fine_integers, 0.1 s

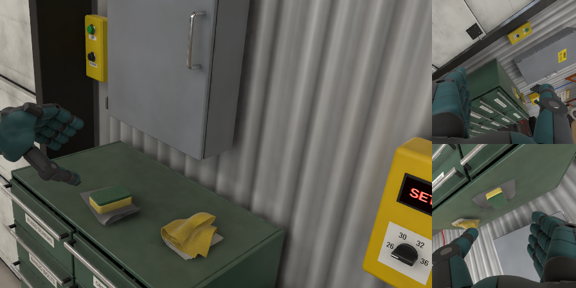R 449 -397 178, 49 -65 -57, 87 34 37, 118, tips 0 -73 180, 43 71 184, 14 71 184, -14 71 184, -43 71 184. L 646 135 100, 42 -91 -3, -44 -23 87, 156, tips 0 96 180, 43 -93 184, 14 -93 184, -14 -93 184, -43 -93 184. Camera -474 -667 634, 91 -8 -40, -4 -99 9
44886,-39734,17777,14016,16876,-2607,11777,0,-7289,18045,4273,7068,18381,1424,7068,18381,-1424,7068,18381,-4273,7068,18381,64574,13488,9994,16475,-719,7394,15640,0,9649,18027,4273,-9295,18357,1425,-9295,18357,-1424,-9295,18357,-4273,-9295,18357

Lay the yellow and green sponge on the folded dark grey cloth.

44944,-39860,17693,14027,16864,-2631,12059,0,-7496,18027,4273,7165,18373,1424,7165,18373,-1424,7165,18373,-4273,7165,18373,64616,13402,9991,16501,-720,7390,15640,0,9632,18037,4273,-9201,18353,1424,-9201,18353,-1424,-9201,18353,-4273,-9201,18353
